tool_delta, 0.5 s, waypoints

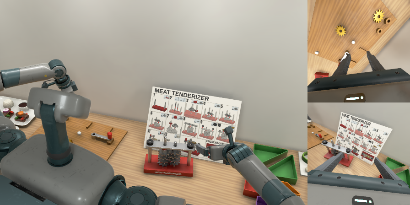R 269 940 1074, -14 54 83, 99 0 17, 128. L -345 1028 1416, 24 96 13, -37 -3 93, 64. Base. Camera 1169, 1 57 82, 100 -2 0

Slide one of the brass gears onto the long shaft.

R500500501 L622614528495492473500 B500500500
